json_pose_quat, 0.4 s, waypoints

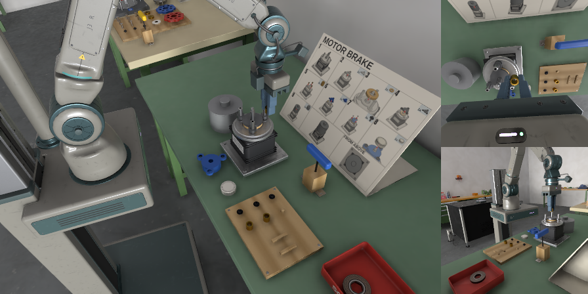R 529 -33 200, 0 0 -100, 16 -99 0, 17. Base. Camera 247 -672 737, 15 70 -70, 95 -29 -8
{"arm": {"position": [0.529, -0.033, 0.200], "rotation": [0.002, 0.997, 0.079, -0.001], "gripper": 0.017}, "base": [0.000, 0.000, 0.000]}

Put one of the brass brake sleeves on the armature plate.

{"arm": {"position": [0.538, 0.013, 0.189], "rotation": [0.001, 0.997, 0.079, -0.001], "gripper": 0.000}}
